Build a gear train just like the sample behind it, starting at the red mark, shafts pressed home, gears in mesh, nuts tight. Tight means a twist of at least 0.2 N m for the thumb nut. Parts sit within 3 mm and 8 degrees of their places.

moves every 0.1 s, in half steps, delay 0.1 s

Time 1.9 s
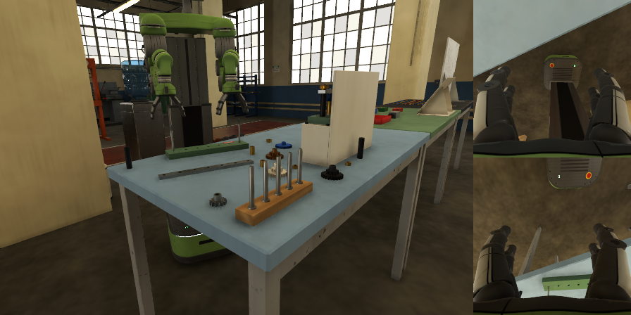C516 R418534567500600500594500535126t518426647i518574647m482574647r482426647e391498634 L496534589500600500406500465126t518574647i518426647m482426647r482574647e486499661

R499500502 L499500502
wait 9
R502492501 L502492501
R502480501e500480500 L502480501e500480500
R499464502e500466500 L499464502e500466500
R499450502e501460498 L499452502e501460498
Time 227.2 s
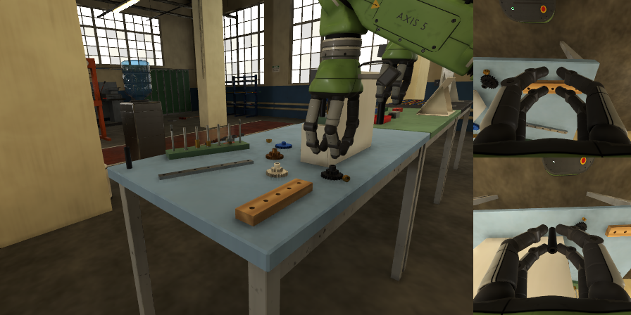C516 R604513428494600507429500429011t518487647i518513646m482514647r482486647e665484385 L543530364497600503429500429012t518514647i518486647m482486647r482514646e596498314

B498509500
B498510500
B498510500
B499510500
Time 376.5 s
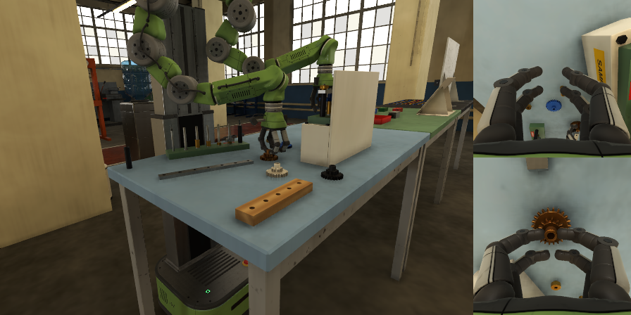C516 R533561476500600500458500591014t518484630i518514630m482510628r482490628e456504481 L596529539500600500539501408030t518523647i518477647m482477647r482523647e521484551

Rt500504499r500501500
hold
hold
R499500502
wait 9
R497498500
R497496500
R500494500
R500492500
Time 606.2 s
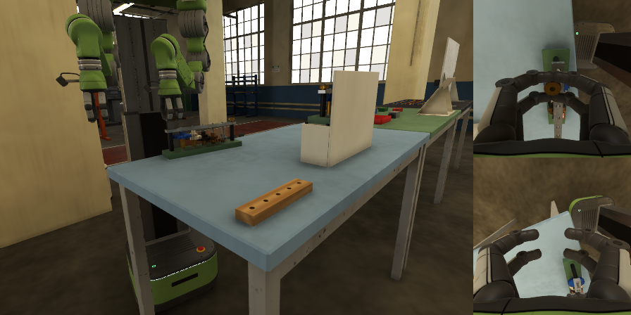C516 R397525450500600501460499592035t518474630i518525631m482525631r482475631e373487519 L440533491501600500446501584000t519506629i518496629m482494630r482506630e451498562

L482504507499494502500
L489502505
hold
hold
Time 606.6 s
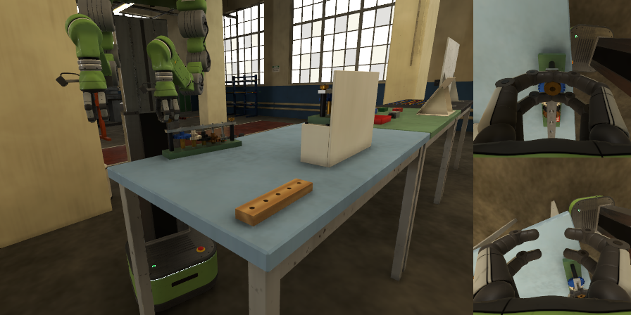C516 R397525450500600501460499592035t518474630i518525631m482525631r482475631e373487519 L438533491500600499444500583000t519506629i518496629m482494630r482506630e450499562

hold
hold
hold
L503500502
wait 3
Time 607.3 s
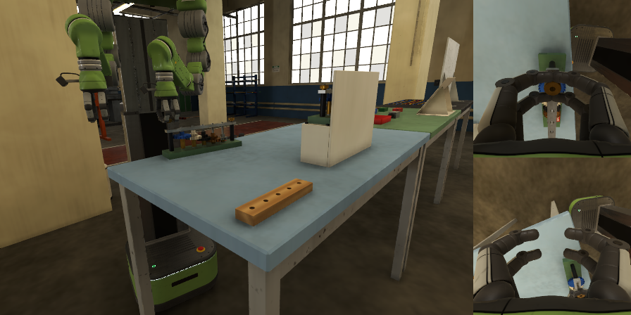C516 R397525450500600501460499592035t518474630i518525631m482525631r482475631e373487519 L438533491500600499444500583000t519506629i518496629m482494630r482506630e450499562

L502500504
L503502502
L502504501e500496500
L502502501
L500502503
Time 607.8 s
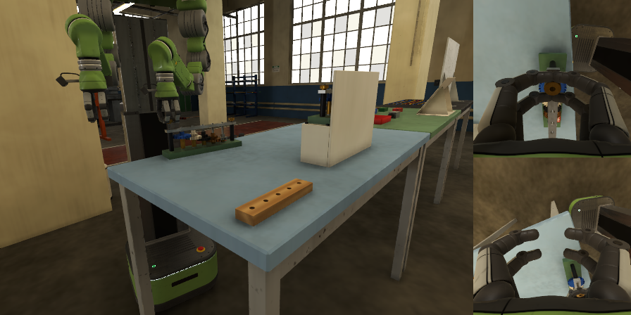C516 R397525450500600501460499592035t518474630i518525631m482525631r482475631e373486519 L439534491500600499444500583000t519506629i518496629m482494630r482506630e450499563

L500502503
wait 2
L499498502
L498500503
L498500503
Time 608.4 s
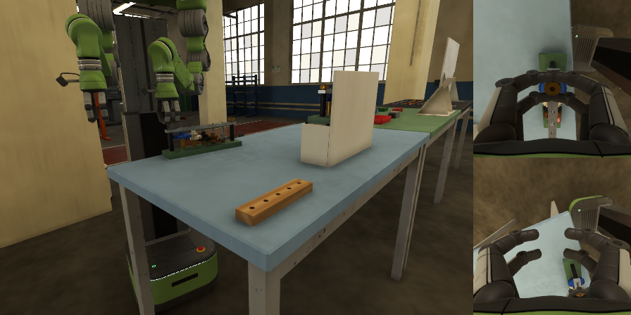C516 R397525450500600501460499592035t518474630i518525631m482525631r482475631e373486519 L438535491500600499444500583000t519506629i518496629m482494630r482506630e450499563

hold
hold
L499500502
hold
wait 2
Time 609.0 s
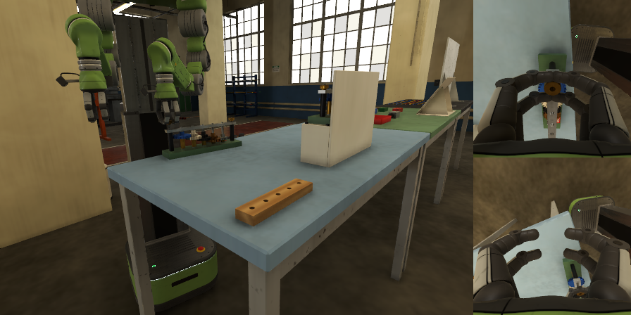C516 R397525450500600501460499592035t518474630i518525631m482525631r482475631e373486519 L438535491500600499444500583000t519506629i518496629m482494630r482506630e450499563

L500500503
L500502503
L500502503
L500502503
L499502502
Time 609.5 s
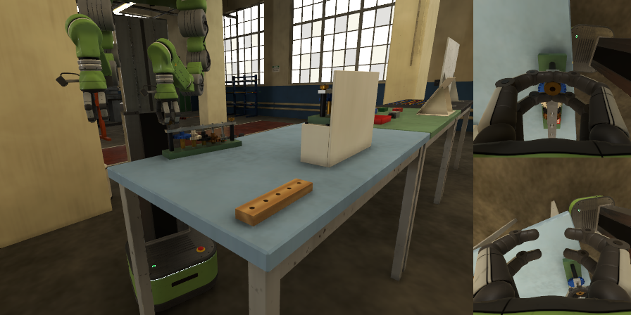C516 R397525450500600501460499592035t518474630i518525631m482525631r482475631e373486519 L438536491500600499444500583000t519506629i518496629m482494630r482506630e450500563

L499502502
hold
Lt500494497i500510495m500511494r500490494
hold
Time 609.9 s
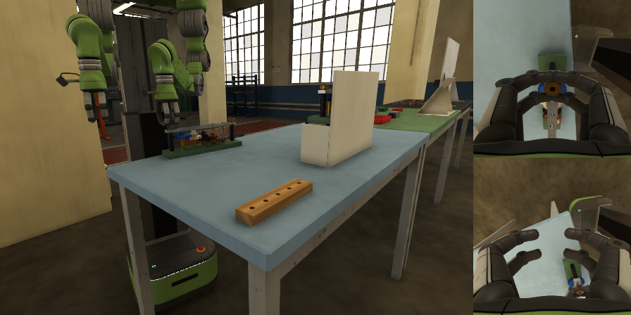C516 R397525450500600501460499592035t518474630i518525631m482525631r482475631e373486519 L438536491500600499444500583000t519506630i518496630m482494630r482506630e450500563

hold
L500500503i500510494r500489494
L500502503
L499504504
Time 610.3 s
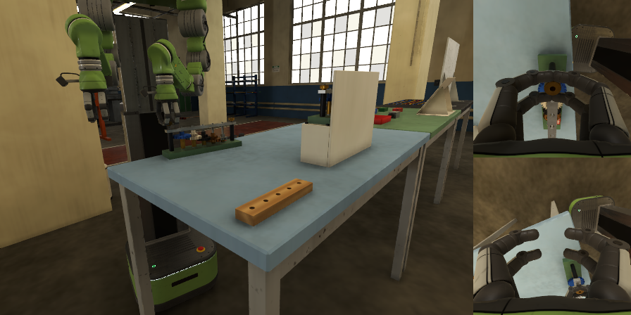C516 R397525450500600501460499592035t518474630i518525631m482525631r482475631e373486519 L438536491500600499444500583000t519506630i518496630m482495631r482506630e450500563

L499506504m500511493
L499504502
L500504500
L500504503
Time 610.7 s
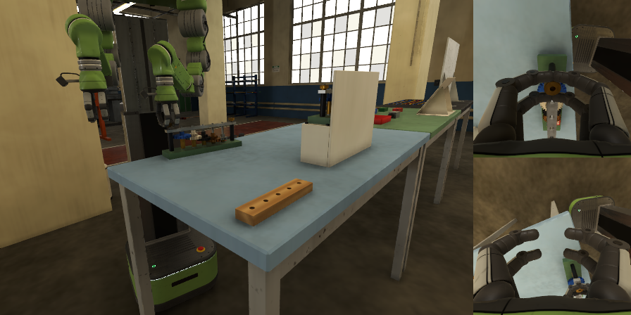C516 R397525450500600501460500592035t518474630i518525631m482525631r482475631e373486519 L438538491500600499444500583000t519506630i518496630m482495631r482506630e450501563

L500504503
hold
L499500502
L499500502t500493496
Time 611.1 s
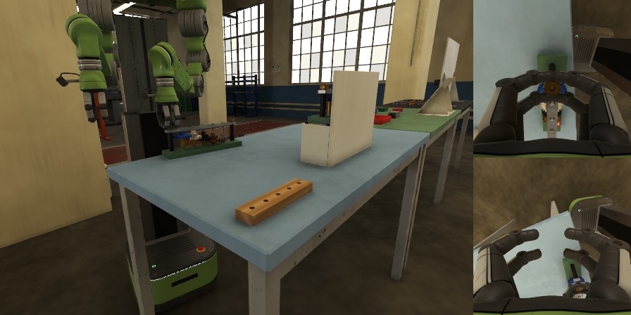C516 R397525450500600501460500592035t518474630i518525631m482525631r482475631e373486519 L438538491500600499444500583000t519506630i518495630m482496630r482505630e450502563

hold
Lt500492495i500512493m500511493r500489493
Lt500493496i500511494m500510494r500490494
hold
L500500503501510498500t500492495i500512492m500512492r500489492
L500500503501524498500t500491494i500514491m500513491r500487491
L499500502500538500500t500492495i500512492m500512492r500488492
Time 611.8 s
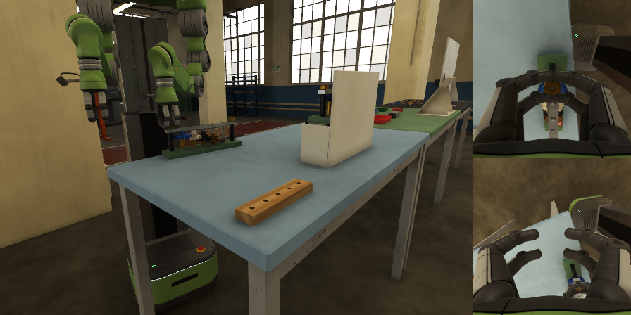C516 R397525450500600501460499592035t518474630i518525631m482525631r482475631e373486519 L438538491500600500451500587000t519506630i518495630m482496630r482505630e450501563

L499500502500548500500t500493496i500511494m500510494r500490494
L500500503500556500500t500493495i500512493m500511493r500489493
L499500502500564500500t500492495i500513492m500512492r500488492
L499500502500568500500i500512493m500511493r500489493
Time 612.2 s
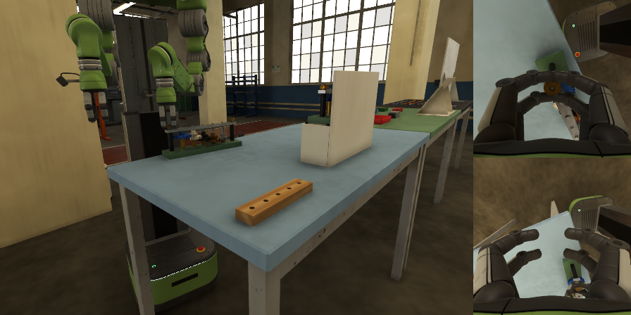C516 R397525450500600501460499592035t518474630i518525631m482525631r482475631e373486519 L438539491500600500496500600000t519506630i518495630m482496630r482505630e450500563

L499500502500568500500i500513492m500512492r500487492
L499500502500566500500t500491494i500514491m500514491r500486491
L500500503498566499500t500490493i500515490m500514490r500485490
L499500504500568500500
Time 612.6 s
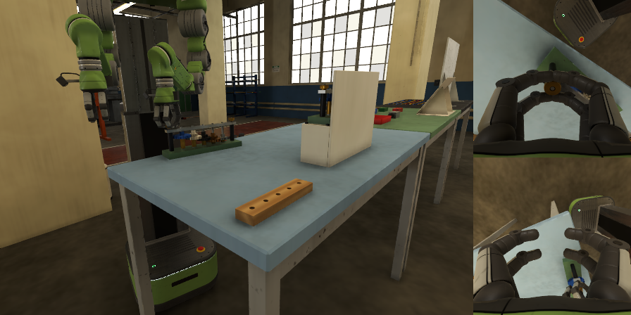C516 R397525450500600501460499592035t518474630i518525631m482525631r482475631e373486519 L438539491500600499545501589000t519506630i518495630m482496630r482505630e450498564

L499500502500568500500
L499500502500568500500
L500500503500566500500
L500498503500566500500
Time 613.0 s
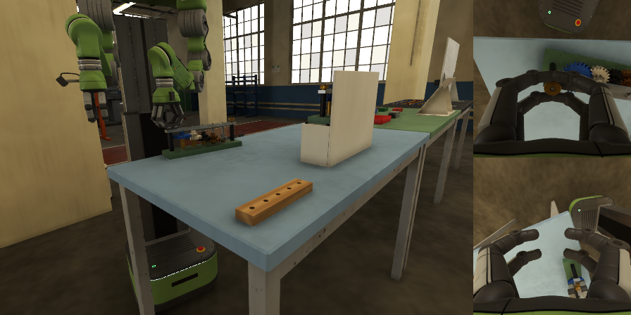C516 R397525450500600501460499592035t518474630i518525631m482525631r482475631e373486519 L438539491500600500583500556000t519506630i518495630m482496630r482505630e451496565

L500498503500566500500
L500500503500568500500
L499498502498568499500
L500498503498568499500
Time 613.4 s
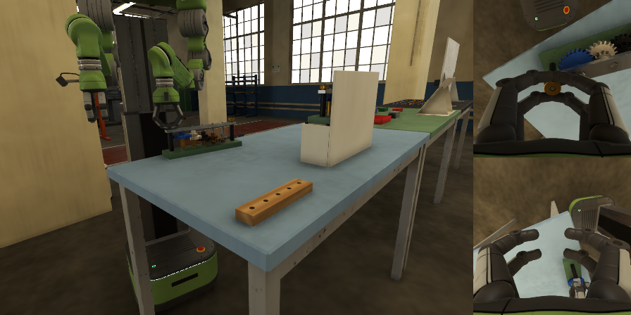C516 R397525450500600501460499592035t518474630i518525631m482525631r482475631e373486519 L438539491500600500599500516000t519506630i518495630m482496630r482505630e451494565

L500498503500568500500
L500498503500566500500
L500498503500566500500
L500498503500566500500
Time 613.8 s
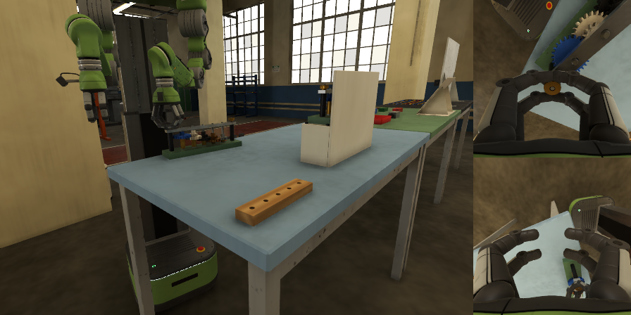C516 R397525450500600501460499592035t518474630i518525631m482525631r482475631e373486519 L438539491500600500592500460000t519506630i518495630m482496630r482505630e451492566

L500498503500566500500
L500500503500568500500
L499498502500568500500
L500498503498568499500
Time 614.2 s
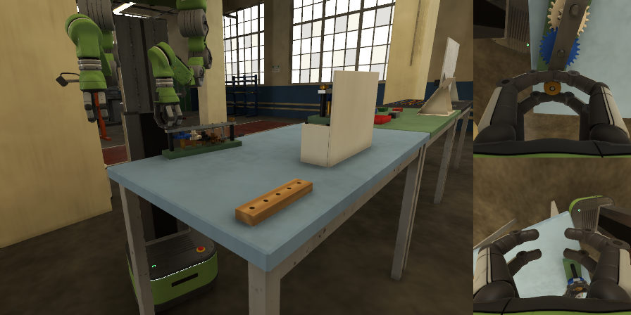C516 R397525450500600501460500592035t518474630i518525631m482525631r482475631e373486519 L438539491500600500561500421000t519506630i518495630m482496630r482505631e451489566

L502498501498566499500
L500498500500566500500
L499500502500566500500
L499498502500568500500
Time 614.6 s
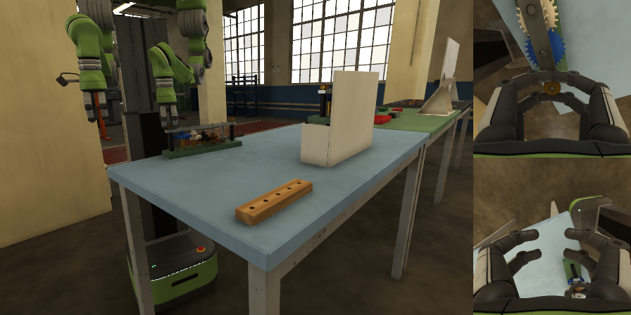C516 R397525450500600501460500592035t518474630i518525631m482525631r482475631e373486519 L438539491500600500516500401000t519506630i518495630m482496630r482505630e451487567

L499498502500568500500
L500498500500568500500
L499498502500568500500e500502500
L499498502500568500500
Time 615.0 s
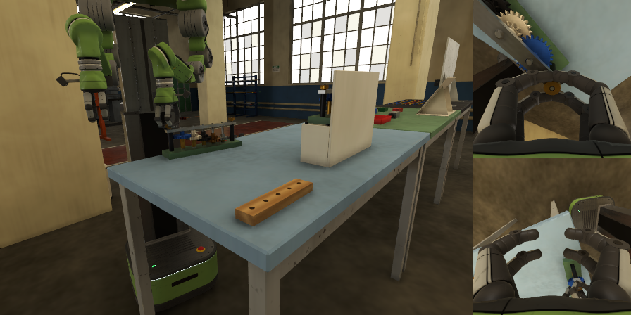C516 R397525450500600501460500592035t518474630i518525631m482525631r482475631e373487519 L438539491500600500465500406000t519506630i518495630m482496630r482505630e451486567

L499498502500566500500
L499498502500566500500e500500500
L499498502500566500500
L499498502500568500500
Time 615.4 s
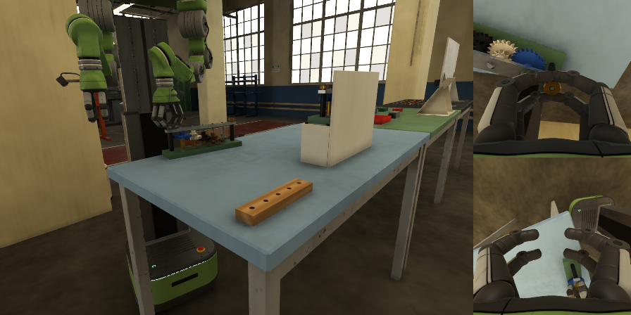C516 R397525450500600501460499592035t518474630i518525631m482525631r482475631e373487519 L438539491500600500429500430000t519506630i518495630m482496630r482505631e451486567

L499498502500568500500
L499498502500568500500
L499498502498566499500
L499498502500560500500
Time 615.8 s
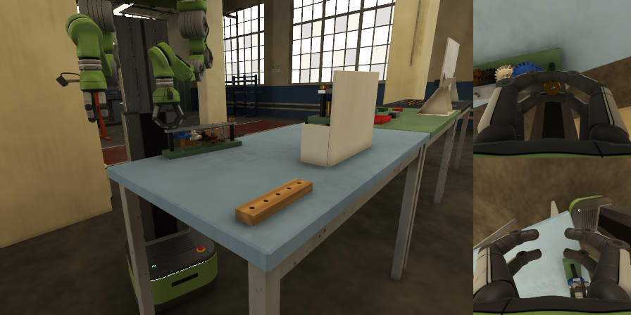C516 R397525450500600501460499592035t518474630i518525631m482525631r482475631e373487519 L438539491501600500404500473000t519506630i518495630m482496630r482505631e451483567

L499498502500552500500
L499498502500542500500
L499498502500530500500
L499500502500516500500
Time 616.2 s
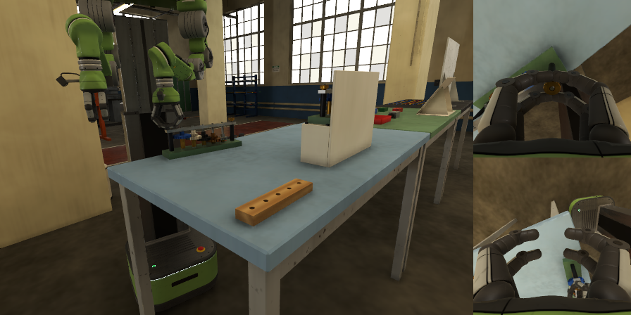C516 R397525450500600501460499592035t518474630i518525631m482525631r482475631e373487519 L438539491500600500400500505000t519506630i518495630m482496631r482505631e451482567

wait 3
Lt499495496i500509494m500508493r500491493
Lt499504499i500497498m500496498r500503498
Lt500511501i500489500m500488500r500511500
Lt500511502i500488501m500487501r500512501
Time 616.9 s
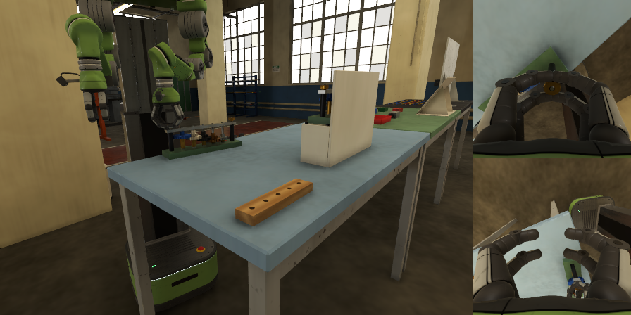C516 R397525450500600501460500592035t518474630i518525631m482525631r482475631e373487519 L438539491500600500400500507000t518508630i518494629m482495629r482505629e451482567

Lt500508501i500489502m500489502
Lt500503500i500495501
Lm500498500r500502500
hold
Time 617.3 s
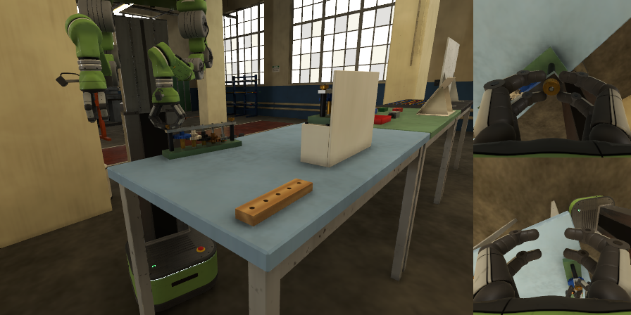C516 R397525450500600501460499592035t518474630i518525631m482525631r482475631e373487519 L438539491500600500400500507018t519517631i518483631m482483631r482517631e451482567

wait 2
L500500503500490500500
Re500498500 L500500503500476500500e500516500
L502500501500462500500
L502500501500452500500
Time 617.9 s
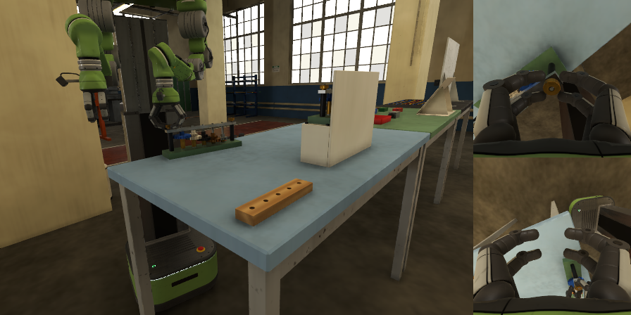C516 R397525450500600501460499592035t518474630i518525631m482525631r482475631e373487519 L438539491500600500400500491018t519517631i518483631m482483631r482517631e451484567

L499498502500444500500
L499500504500438500500
L500500503498434499500
L500498503498432499500
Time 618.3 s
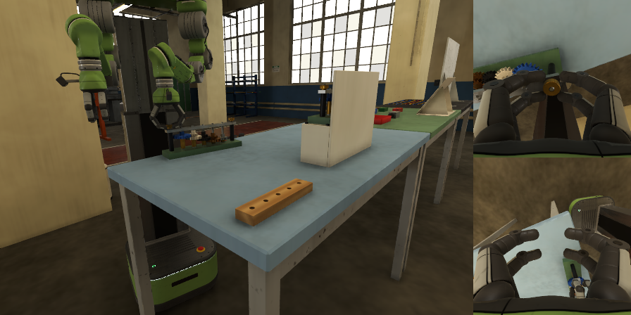C516 R397525450500600501460499592035t518474630i518525631m482525631r482475631e373487519 L438539491500600500415500448018t519517631i518483631m482483631r482517631e451487567

L499498502500432500500
L500500503500434500500
L500500503500434500500
L500500503500434500500
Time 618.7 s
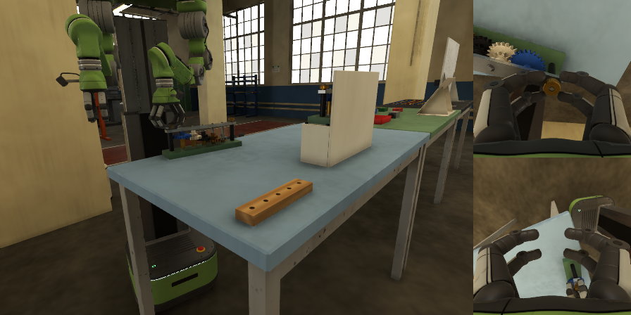C516 R397525450500600501460500592035t518474630i518525631m482525631r482475631e373487519 L438539491501600500445500416018t519517631i518483631m482483631r482517631e451489566

L499498502500434500500e501504498
L499498502499432502500
L499498502499432502500
L500500503500434500500
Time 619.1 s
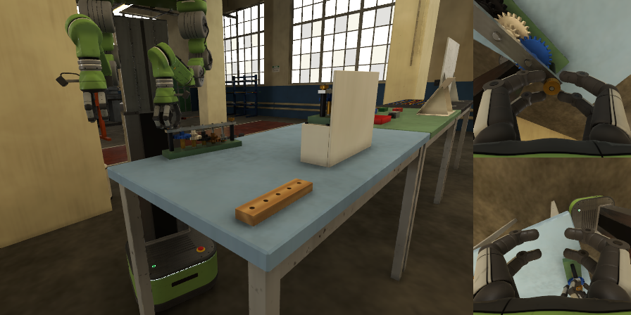C516 R397525450500600501460500592035t518474630i518525631m482525631r482475631e373486519 L438539491500600500499500400018t519517631i518483631m482483631r482517631e451491566

L500500503500434500500
L500500503500434500500
L499498502500434500500
L500498503500434500500
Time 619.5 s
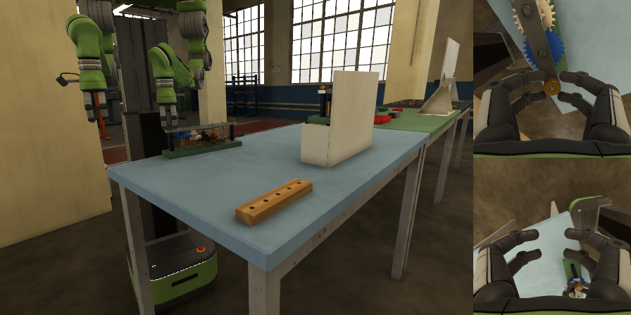C516 R397525450500600501460500592035t518474630i518525631m482525631r482475631e373486519 L438539491500600500541500409018t519517631i518483631m482483631r482517631e451494566

L500500503500432500500
L502498501500432500500
L499498502500434500500
L500500503500434500500
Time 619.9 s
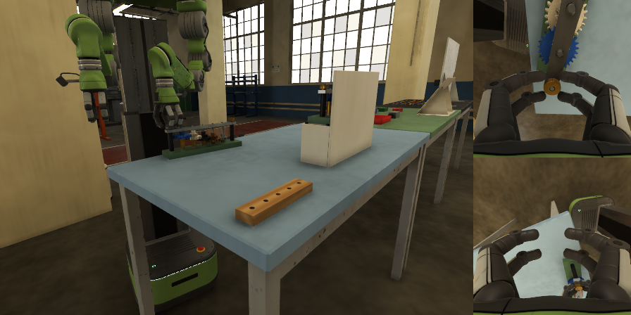C516 R397525450500600501460500592035t518474630i518525631m482525631r482475631e373486519 L438539491500600500580500440018t519517631i518483631m482483631r482517631e451496565

L500500503500434500500
L500500503500434500500
L499498502500434500500
L500498503500432500500
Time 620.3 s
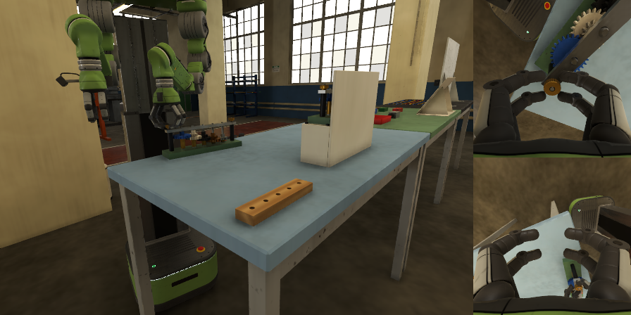C516 R397525450500600501460500592035t518474630i518525631m482525631r482475631e373486519 L438539491500600500600500492018t519517631i518483631m482483631r482517631e450499564

L500500503499434502500e501502498
L500500503499434502500
L500498503500434500500e500496500
L502498501500432500500
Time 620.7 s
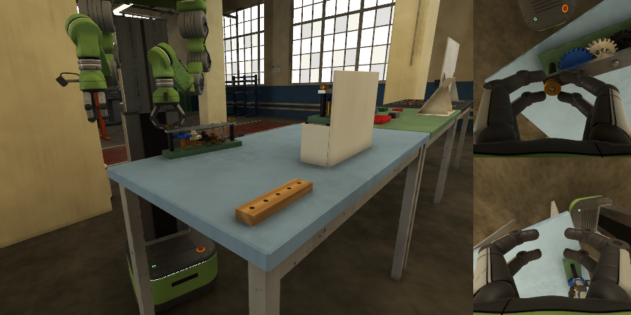C516 R397525450500600501460499592035t518474630i518525631m482525631r482475631e373486519 L438539491500600499591500541018t519517631i518483631m482483631r482517631e450499564

Re500502500 L500500503500432500500e500498500
L499500502500434500500
L499498502500434500500
L502500501500434500500
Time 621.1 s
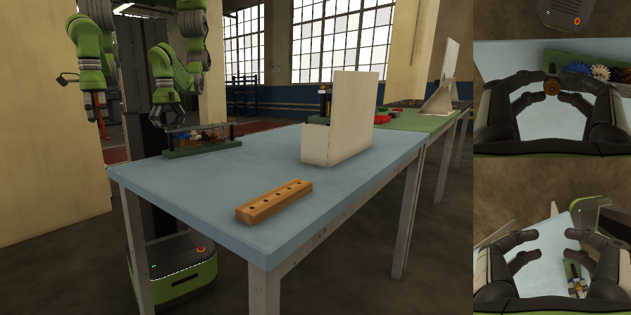C516 R397525450500600501460500592035t518474630i518525631m482525631r482475631e373486519 L438539491500600500560500580018t519517631i518483631m482483631r482517631e450500563

L500500503499434502500
L500498503499432502500
L500498503500432500500
L500498503500434500500
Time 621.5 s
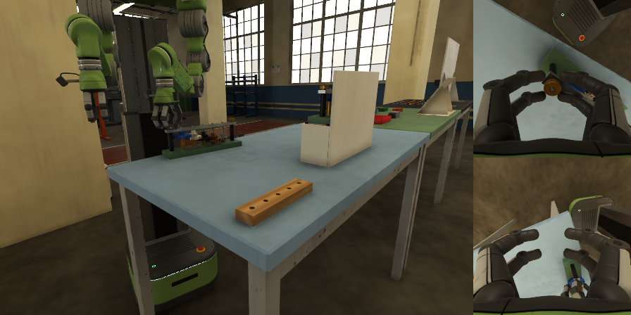C516 R397525450500600501460500592035t518474630i518525631m482525631r482475631e373486519 L438539491500600500514500599018t519517631i518483631m482483631r482517631e450502563

L500500503500434500500
L500500503500434500500
L499498502500434500500
L499498502500434500500
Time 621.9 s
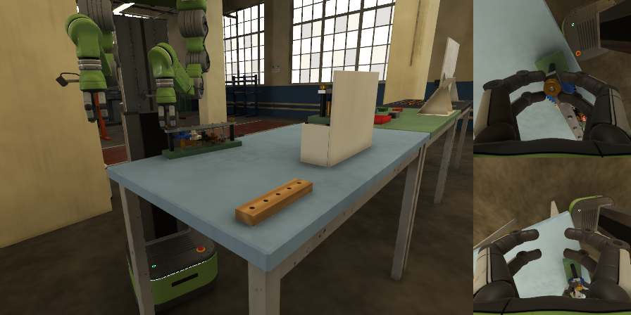C516 R397525450500600501460500592035t518474630i518525631m482525631r482475631e373486519 L438539491500600500471500596018t519517631i518483631m482483631r482517631e450504562

L500498503500440500500
L500498503500448500500
L500500503500458500500
L500500503498470499500
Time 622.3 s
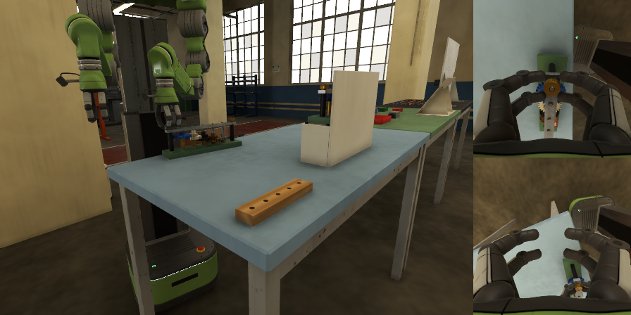C516 R397525450500600501460500592035t518474630i518525631m482525631r482475631e373486519 L438539491500600500433500575018t519517631i518483631m482483631r482517631e450504562

L499498502498484499500
hold
hold
hold
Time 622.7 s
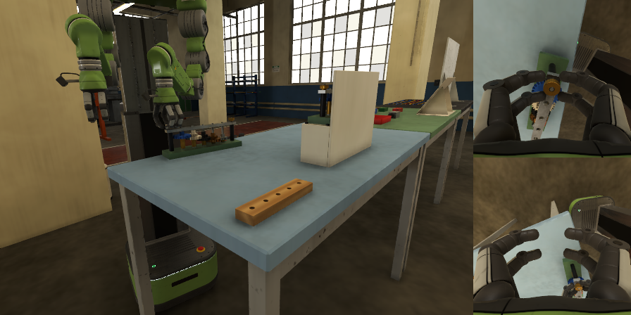C516 R397525450500600501460500592035t518474630i518525631m482525631r482475631e373486519 L438539491501600500426501567018t519517631i518483631m482483631r482517631e450504562

L500500503
Lt500496500i500503500m500503500r500497500
L502500501t500494500i500505500m500505500r500495500
Li500505500m500505500r500495500
L500500503t500496500i500505500m500505500r500495500
Lt500497500i500505500m500505500r500495500
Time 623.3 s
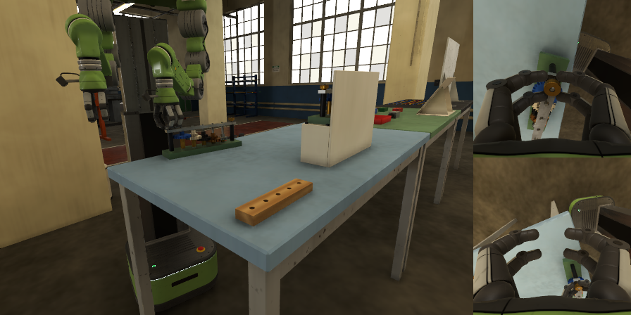C516 R397525450500600501460499592035t518474630i518525631m482525631r482475631e373486519 L438539491501600500426501567009t519512631i518487631m482487631r482513631e450504562

Lt500497500i500505500m500505500r500495500
Lt500497500i500505500m500505500r500495500
Lt500496500i500505500m500505500r500495500
Lt500496500
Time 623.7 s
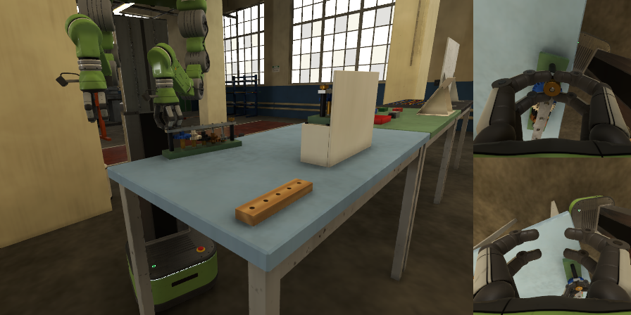C516 R397525450500600501460500592035t518474630i518525631m482525631r482475631e373486519 L438539491501600500426501567000t519508631i518493631m482493631r482507631e450504562

Lt500499499i500502499m500502499r500497499
L500500503500502500500t500496497i500508495m500508495r500492495
L500500503500512500500t500492494i500513491m500514491r500486491
L499498502500524500500t500490493i500516489m500517489r500483489
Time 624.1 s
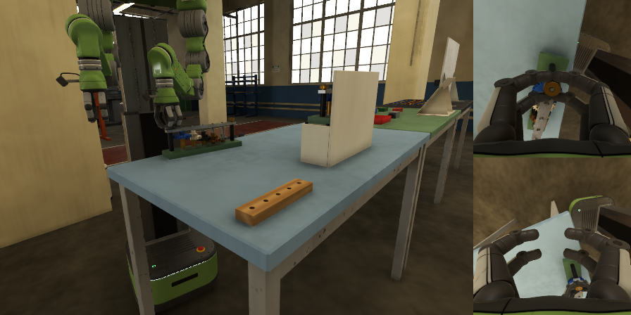C516 R397525450500600501460499592035t518474630i518525631m482525631r482475631e373486519 L438539491501600500429501570000t519506630i518495630m482494631r482506631e450504562

L499498502500536500500t500493496i500511493m500512493r500488493
L500498503499546502500
L500498503500558500500
L500498503500566500500
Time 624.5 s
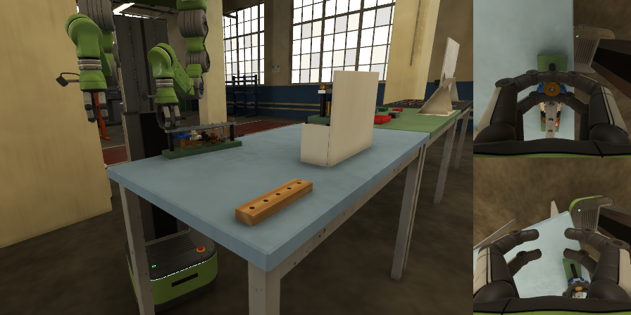C516 R397525450500600501460500592035t518474630i518525631m482525631r482475631e373486519 L438539491500600499451501587000t519506630i518495630m482495631r482506631e450503563

L499498502500568500500t500493495i500512493m500512492r500487492
L499498502500568500500t500492495i500513492m500514491r500486491
L500498503500570500500t500491494i500514491m500515490r500484490
L500500503500570500500i500515490m500516489r500484489
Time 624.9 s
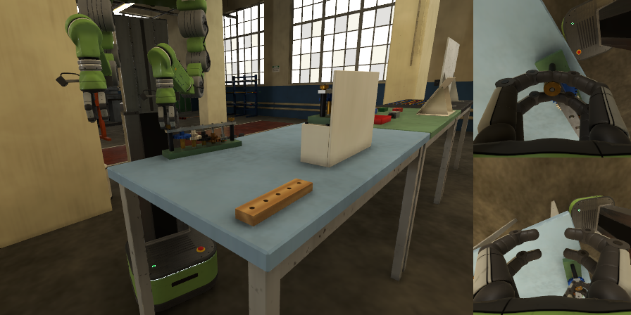C516 R397525450500600501460499592035t518474630i518525631m482525631r482475631e373486519 L438539491500600500500500600000t519506630i518495630m482495631r482506631e450501563

L500500503500568500500
L499498502500568500500r500484489
L499498502500570500500
L500498503500570500500
